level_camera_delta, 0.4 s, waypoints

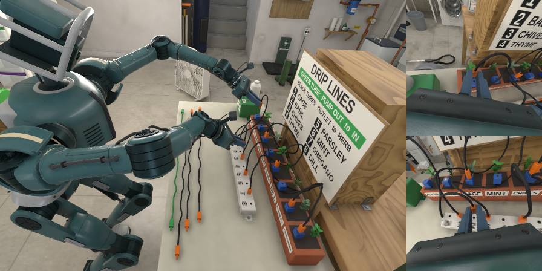R 175 547 633, 79 57 23, 28 0 -96, 11. L 261 480 823, 79 57 -24, -29 0 -96, 11. Base. Camera 1435, 4 64 77, 100 -6 0

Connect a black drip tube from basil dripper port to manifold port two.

R497524509501500500489 L497524491499499499489
